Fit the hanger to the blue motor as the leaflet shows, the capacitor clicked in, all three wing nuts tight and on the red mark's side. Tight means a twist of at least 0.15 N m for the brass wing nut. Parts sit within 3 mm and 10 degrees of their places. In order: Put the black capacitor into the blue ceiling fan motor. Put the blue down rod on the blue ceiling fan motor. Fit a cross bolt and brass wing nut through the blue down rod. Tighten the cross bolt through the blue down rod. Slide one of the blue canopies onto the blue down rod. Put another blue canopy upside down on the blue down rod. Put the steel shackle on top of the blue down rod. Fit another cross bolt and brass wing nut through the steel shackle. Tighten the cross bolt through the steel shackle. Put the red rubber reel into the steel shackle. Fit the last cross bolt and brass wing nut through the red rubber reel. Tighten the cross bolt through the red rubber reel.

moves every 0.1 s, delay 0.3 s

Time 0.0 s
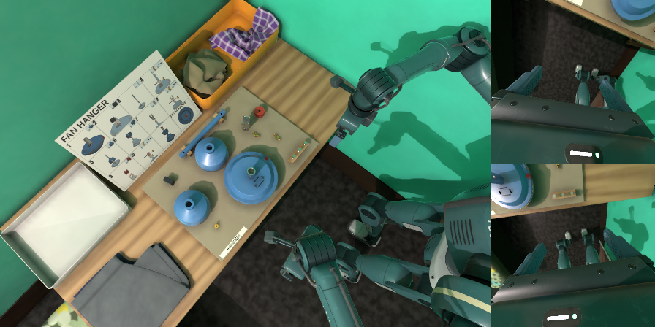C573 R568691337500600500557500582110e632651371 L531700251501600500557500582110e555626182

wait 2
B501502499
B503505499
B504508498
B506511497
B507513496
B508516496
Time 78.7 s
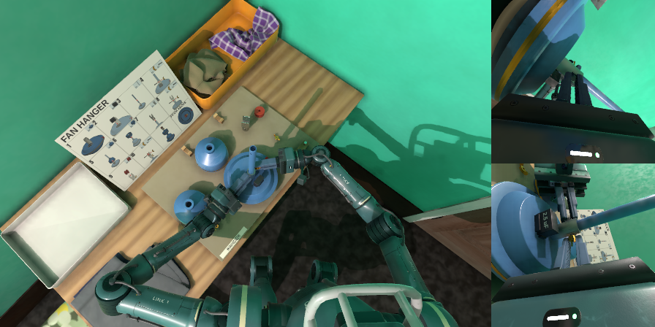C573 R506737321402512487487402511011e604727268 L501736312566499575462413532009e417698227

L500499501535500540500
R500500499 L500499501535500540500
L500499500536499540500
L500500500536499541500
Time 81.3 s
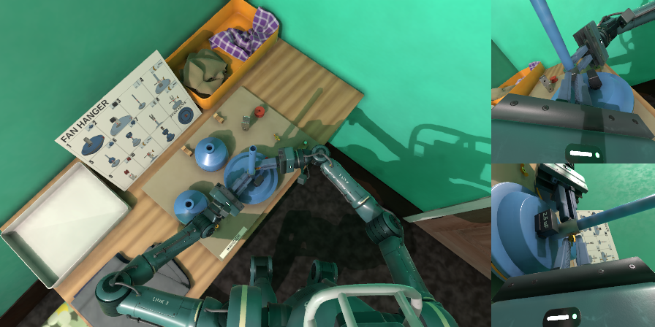C573 R506737321402511486487402511011e604727268 L501736312566500575561559447009e417699226

R502499502 L500502500498501497500
R502499501 L500501500486501483500
R501499501500500500500 L500501500473500469500
L500500500466500461500
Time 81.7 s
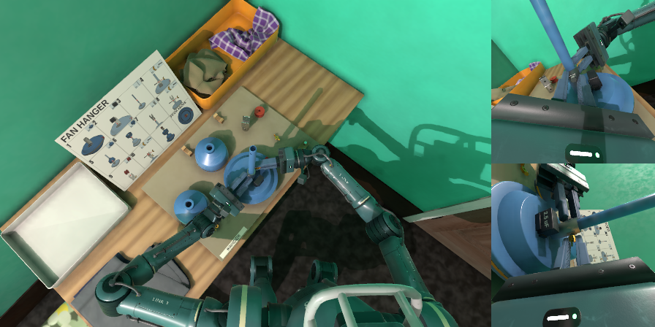C573 R506737322402512486487402511011e604727268 L501736312566499575561559447018e417699226

R500499500 L500500500464501459500
L500500500464501459500e500497502
R499500499 L500500500465500460500
L500499500464500459500
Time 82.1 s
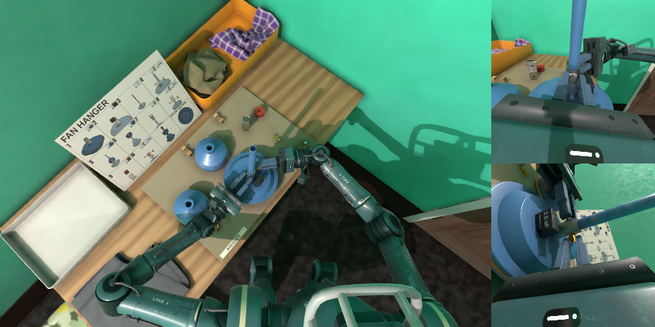C573 R506737321402512486487402511011e604726268 L501736312566499575575503434018e417699226

L500500500464501458500
L500500500465501459500
L500500500464500459500
L500500500464500459500
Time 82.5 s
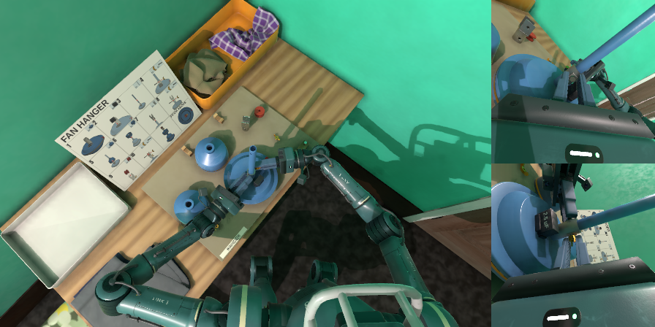C573 R506737321402512487487402511011e604727268 L501736312566499575555432451018e417698226

L500500500465500459500
L500500500465501459500
L500500500465501459500
L500500500464500459500
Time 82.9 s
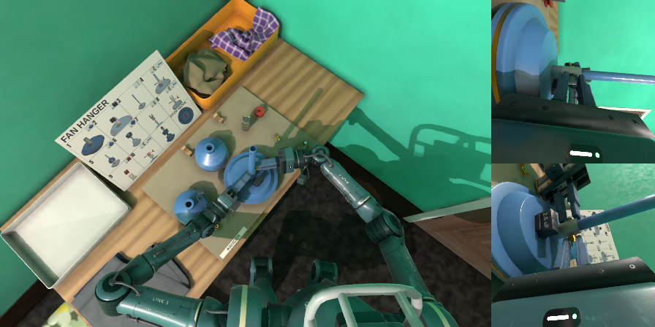C573 R506737321402512487487402511011e604727268 L501736312566499575502400497018e417698226

L500500500466500462500
L500500500479500475500
L500500500492500490500
hold
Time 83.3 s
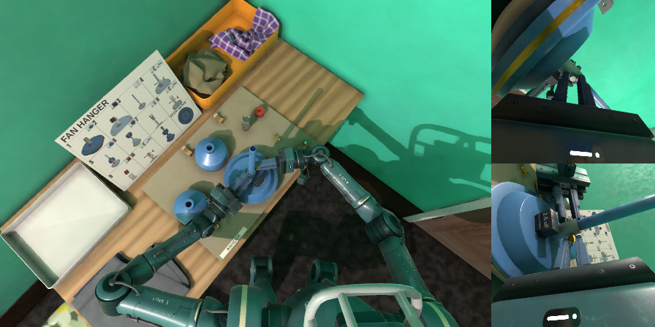C573 R506737321402512486487402511011e604727268 L501736312566499575449426544018e417699226

L500500500500500500482
hold
hold
hold
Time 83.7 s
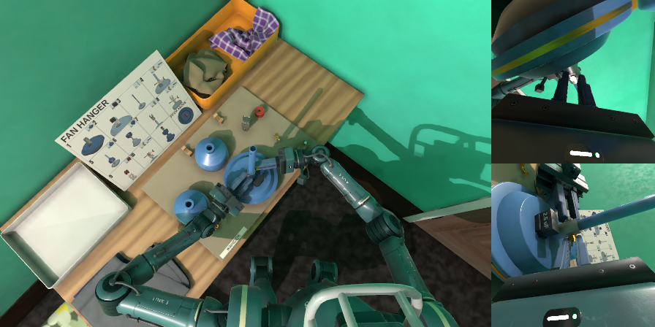C573 R506737321402512486487402511011e604727268 L501736312566499575439441553016e417699226

L500500500502500503500
L500500500514500517500
L500500500527500532500
L500500500534500539500
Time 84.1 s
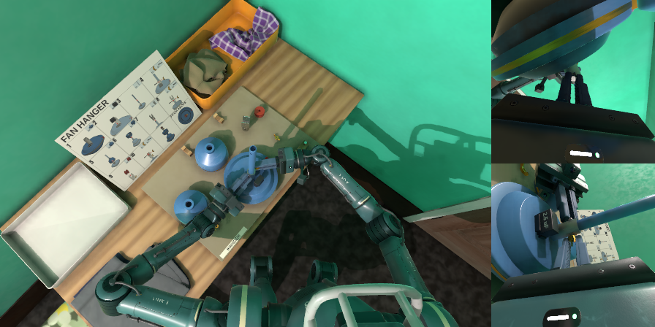C573 R506737321402512487487402511011e604727268 L501736312566499575439441553009e417699226

L500500500536500540500
L500500500536499541500
L500499500536499541500e500498502
L500499500536500541500
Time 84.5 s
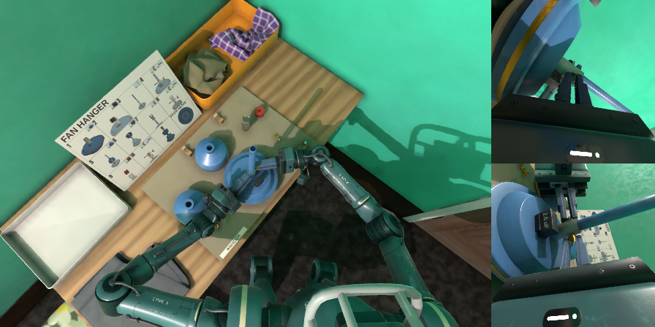C573 R506737321402512487487402511011e604727268 L501736312566499575474406522009e417699226

L499499501536500541500
L500500500537500541500
L500499500537499541500
L500499500536499541500
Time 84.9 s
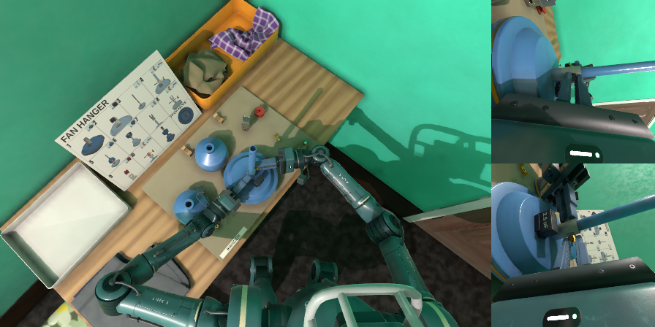C573 R506737321402512487487401511011e604727268 L501736312566500575531409472009e417698226

L500499500536500541500
L500499500537500541500
L500499500536500540500
L500499500536500541500
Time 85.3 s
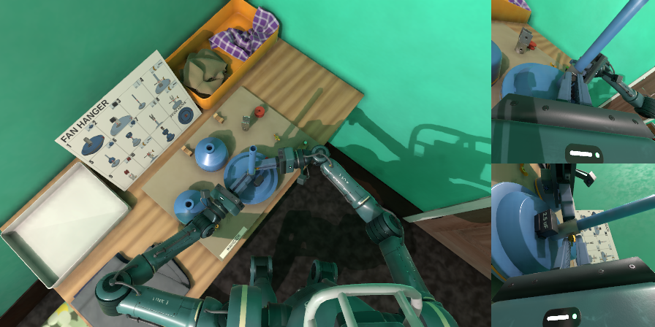C573 R506737321402511486487401511011e604727268 L501736312566500575570466438009e417698226

L500499500534500538500
L500499500523499525500
hold
hold
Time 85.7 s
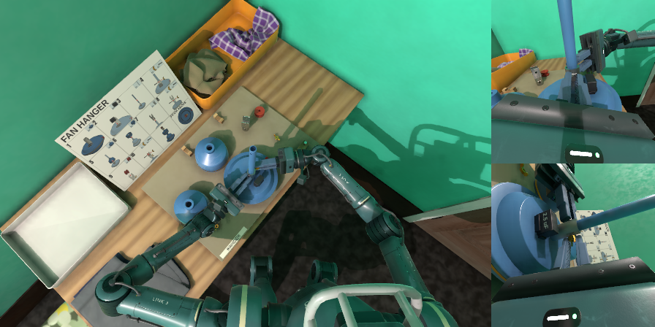C573 R506737321402511486487402511011e604727268 L501736312567500575568541439009e417699226

hold
L500499499500500500514
L500499499500500500509
L500501500
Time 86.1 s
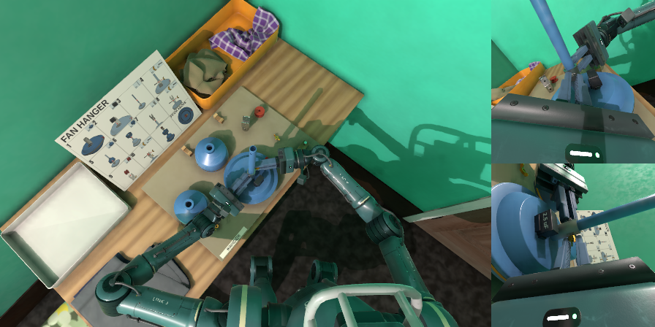C573 R506737321402511486487402512011e604727268 L501736312566500575561559447009e417699226

hold
L500501500492500491500
L500500500479500475500
L500500500469501463500
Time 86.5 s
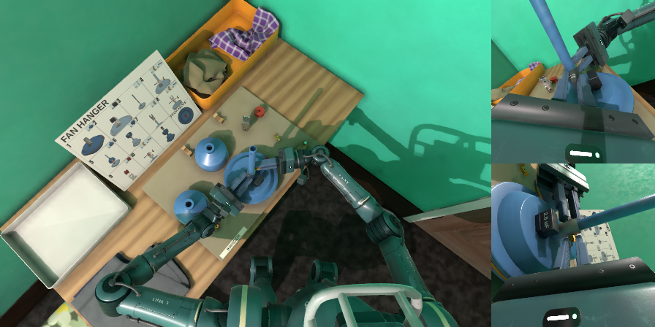C573 R506737321402512487487402511011e604727268 L501735312566499575561559447018e417699226

L500501500465501459500
L500501500464501459500
L500500500464500460500
L500499500464500459500e500497502
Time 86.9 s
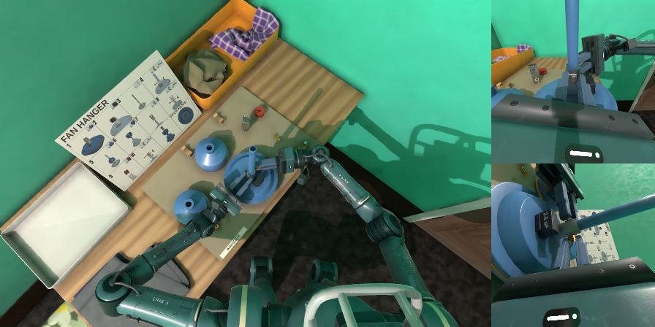C573 R506737321402512487487402511011e604727268 L501736312566499575573523436018e417699226

L500499500464500459500
L500500500465501459500
L500501500465501459500
L500500500464500458500
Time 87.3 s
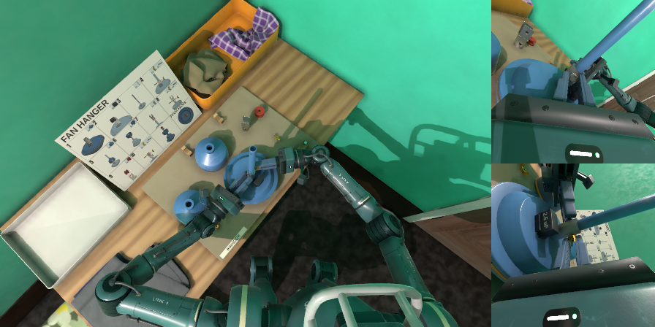C573 R506737321402512487487402511011e604727268 L501736312566499575560439447018e417698226

L500499500464500459500
L500500500464501459500
L500500500465501459500
L500500500465500459500
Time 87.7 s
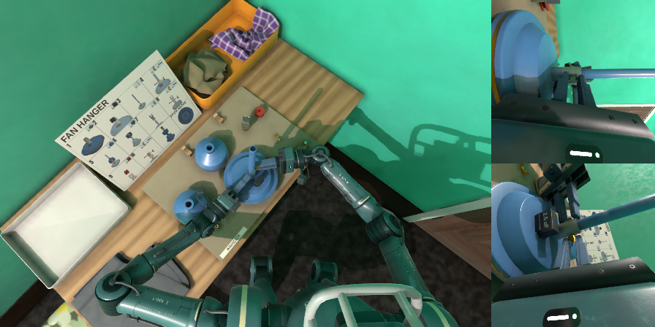C573 R506737321402512487487402511011e604727268 L501736312566499575510401491018e417698226

L500500500464500459500
L500500500472500468500
L500500500486500484500
hold
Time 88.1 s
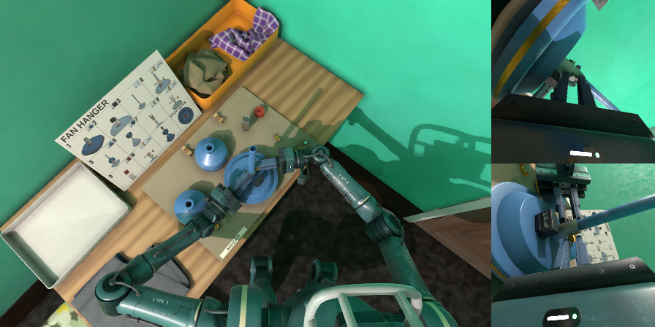C573 R506737321402512486487402511011e604727268 L501736312566499575454420540018e417698226

hold
L500500500500500500482
hold
hold
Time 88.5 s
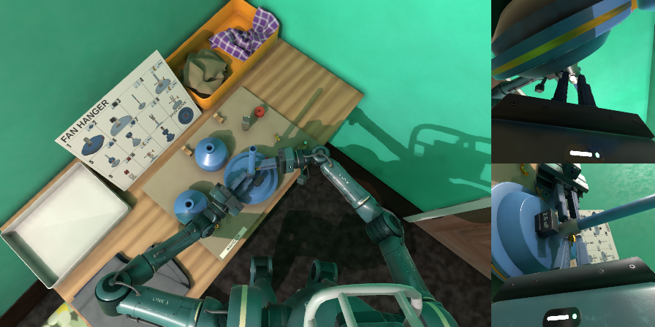C573 R506737321402512486487402511011e604727268 L501736312566499575439441553018e417698226

hold
L500500500508500509500
L500500500522500525500
L500500500532500536500
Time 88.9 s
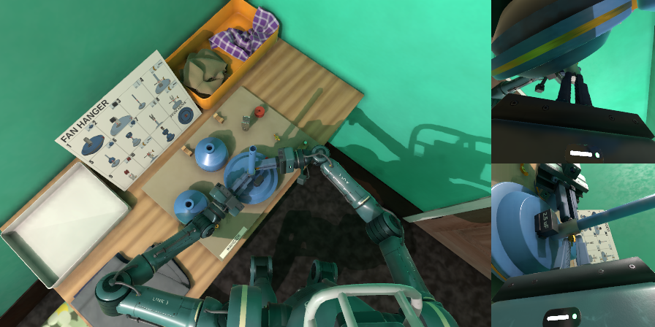C573 R506737321402512487487402511011e604727268 L501736312566499575439441553009e417698226

L500500500535500540500
L500500500536499541500
L500500500536499541500
L500499500536499540500
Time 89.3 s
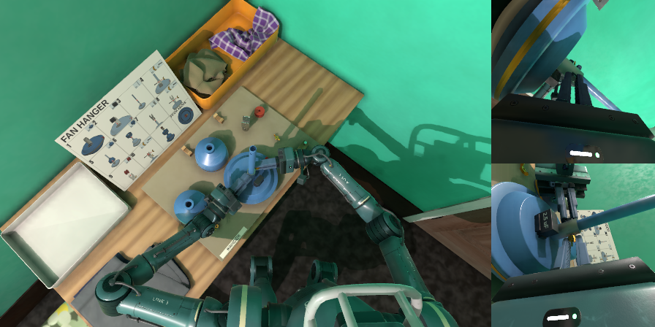C573 R506737321402512487487402511011e604727268 L501736312567499575467410528009e417699226

L500499500536500541500e500497502
L500499500536500541500
L500499500536500541500
L500499500536500541500
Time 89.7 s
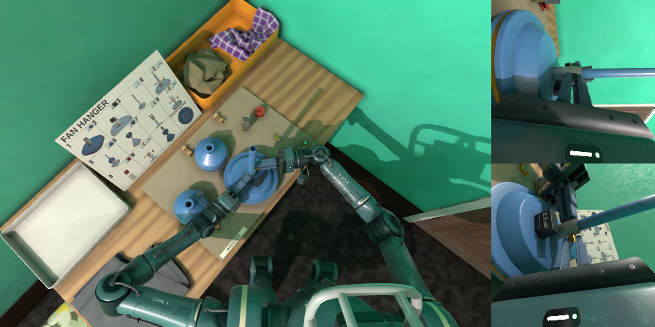C573 R506737321402512487487401511011e604727268 L501736312566499575524406478009e417699226

L500499500536500540500
L500499500537500540500
L500499500537500541500
L500499500536499541500
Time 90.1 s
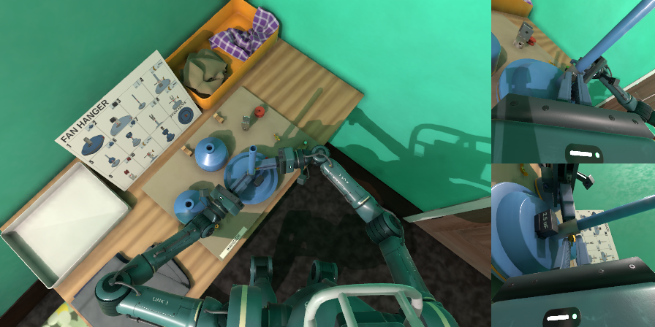C573 R506737321402511487487401511011e604726268 L501736312566500575564448443009e417698226

L500499500536499540500
L500499500528500532500
L500499500515500516500
hold
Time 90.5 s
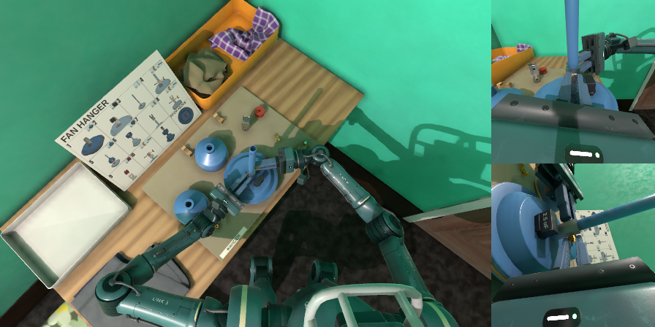C573 R506737321402511486487402511011e604726268 L501736312566500575571533438009e417698226

hold
hold
L500499499500500500500
L500499499500500500515
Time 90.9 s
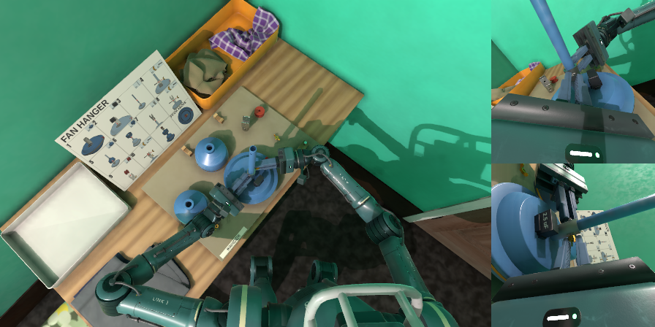C573 R506737321402511486487402511011e604726268 L501736312566499575561559447009e417699226

L500499500500500500509
R500500499
L500501500
L500501500492500491500
L500501500479500475500
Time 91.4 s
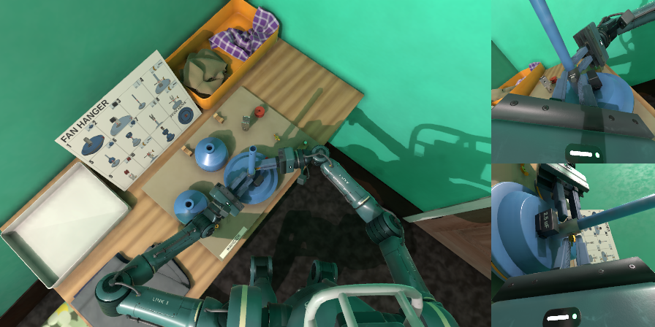C573 R506737321402512487487402511011e604726268 L501735312566499575561559447018e417698226

L500501500469500463500
L500500500465501459500
L500500500464501459500
L500500500464501459500
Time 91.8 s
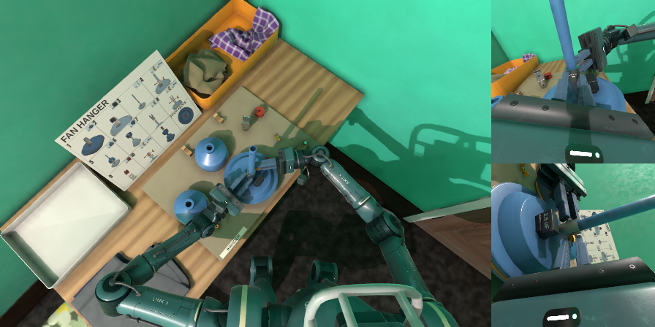C573 R506737321402512487487402511011e604727268 L501736312566499575571533438018e417699226

L500500500464500459500
L500500500464500459500
L500500500465501459500
L500500500465501459500
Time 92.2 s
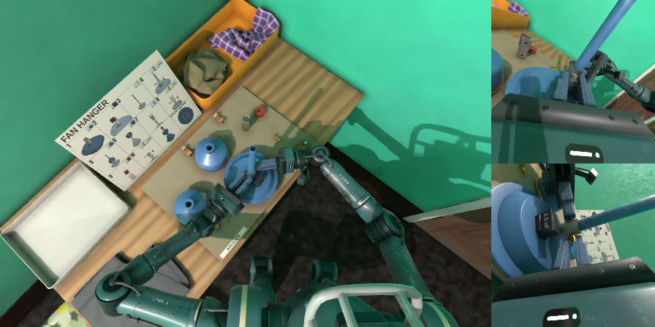C573 R506737321402512487487402511011e604727268 L501736312566499575567456440018e417699226

L500500500464501459500
L500500499464500459500e500497502
L500500500464500459500
L500499500465500459500
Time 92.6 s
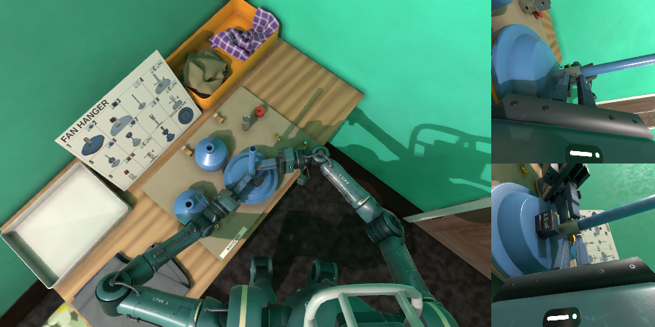C573 R506737321402512487487402511011e604727268 L501736312566499575531409472018e417699226

L500500500464500459500
L500500500464501459500
L500500500473501468500
L500500500486500483500
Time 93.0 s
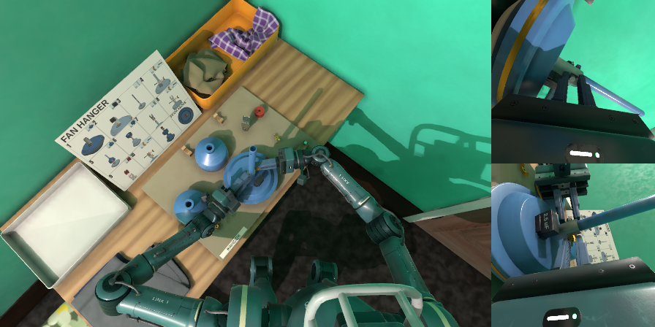C573 R506737321402512487487402511011e604727268 L501736312566499575466410529018e417698226

hold
hold
L500500500500500500482
hold
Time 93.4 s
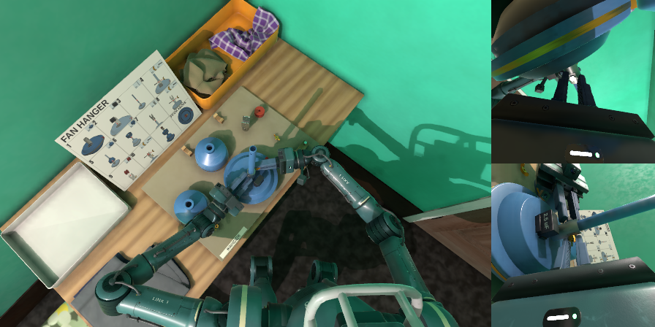C573 R506737321402512487487402511011e604727268 L501736312566499575439441553018e417698226

hold
hold
hold
hold
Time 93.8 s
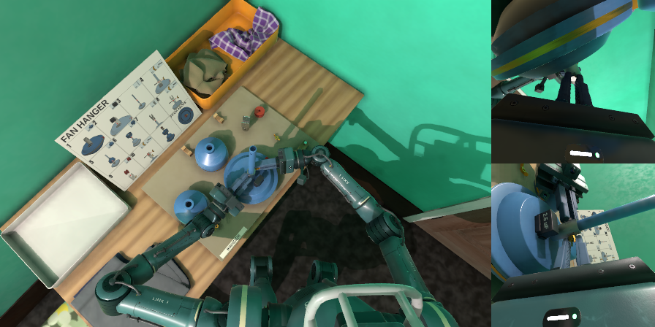C573 R506737321402512487487402511011e604727268 L501736312566499575439441553009e417698226

L500500500508500509500
L500500500521500525500
L500500500532499537500
L500500500535499540500
L499500501536499540500
